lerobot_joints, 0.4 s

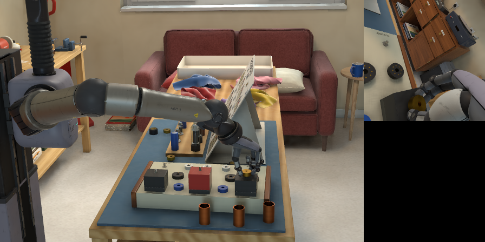R joints 117 37 48 72 -55 -39 -11, 639 -171 113, 0 -1 -100, 87 50 -1, 18, tips 13 25 104, 20 55 105, 5 56 105, -9 34 53. Torso joints 730. Base. Camera 663 -1568 718, -13 94 -31, 99 13 -3
{"j1.pos": 117.1, "j2.pos": 37.4, "j3.pos": 47.8, "j4.pos": 71.7, "j5.pos": -54.7, "j6.pos": -38.8, "j7.pos": -11.2, "grip.pos": 23, "thumb_x.pos": 12.9, "thumb_y.pos": 24.6, "thumb_z.pos": 104.1, "index_x.pos": 20.2, "index_y.pos": 55.4, "index_z.pos": 104.9, "middle_x.pos": 4.6, "middle_y.pos": 55.7, "middle_z.pos": 104.5, "ring_x.pos": -8.5, "ring_y.pos": 33.9, "ring_z.pos": 52.9, "t1.pos": 730.4, "forward.pos": 0.0, "left.pos": 0.0, "turn_left.pos": 0.0}

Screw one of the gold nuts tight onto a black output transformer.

{"j1.pos": 133.0, "j2.pos": 9.5, "j3.pos": 12.9, "j4.pos": 80.3, "j5.pos": -60.8, "j6.pos": -29.4, "j7.pos": 64.2, "grip.pos": 3, "thumb_x.pos": 16.4, "thumb_y.pos": 50.9, "thumb_z.pos": 92.5, "index_x.pos": 18.0, "index_y.pos": 43.3, "index_z.pos": 100.6, "middle_x.pos": 4.5, "middle_y.pos": 43.3, "middle_z.pos": 99.2, "ring_x.pos": -8.5, "ring_y.pos": 33.9, "ring_z.pos": 49.9, "t1.pos": 731.7, "forward.pos": 0.1, "left.pos": -0.1, "turn_left.pos": 0.0}
